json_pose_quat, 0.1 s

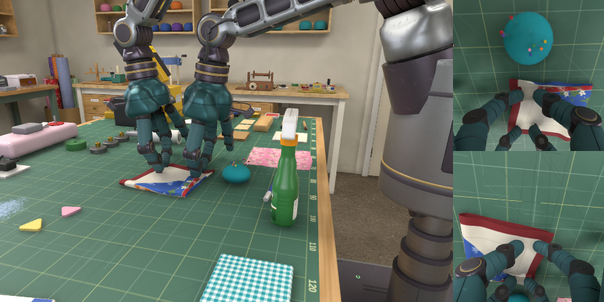R 255 -816 31, -1 16 -99, -100 -8 0, 17, tips 0 -24 232, 37 161 210, 0 21 234, -37 164 207. L 267 -694 31, 1 -15 -99, 100 -3 1, 17, tips 0 24 232, 37 -164 207, 0 -21 234, -37 -164 206. Camera 1010 -418 336, -92 -25 -31, -26 97 0
{"right": {"position": [0.255, -0.816, 0.031], "rotation": [0.055, -0.734, 0.675, 0.056], "gripper": 0.017, "thumb": [0.000, -0.024, 0.232], "index": [0.037, 0.161, 0.210], "middle": [0.000, 0.021, 0.234], "ring": [-0.037, 0.164, 0.207]}, "left": {"position": [0.267, -0.694, 0.031], "rotation": [0.055, 0.717, 0.694, -0.049], "gripper": 0.017, "thumb": [0.000, 0.024, 0.232], "index": [0.037, -0.164, 0.207], "middle": [0.000, -0.021, 0.234], "ring": [-0.037, -0.164, 0.206]}}

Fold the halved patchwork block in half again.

{"right": {"position": [0.255, -0.816, 0.028], "rotation": [0.053, -0.734, 0.675, 0.056], "gripper": 0.021, "thumb": [0.000, -0.025, 0.233], "index": [0.037, 0.165, 0.206], "middle": [0.000, 0.024, 0.235]}, "left": {"position": [0.268, -0.685, 0.028], "rotation": [0.050, 0.723, 0.688, -0.051], "gripper": 0.019, "middle": [0.000, -0.024, 0.235], "ring": [-0.037, -0.164, 0.207]}}
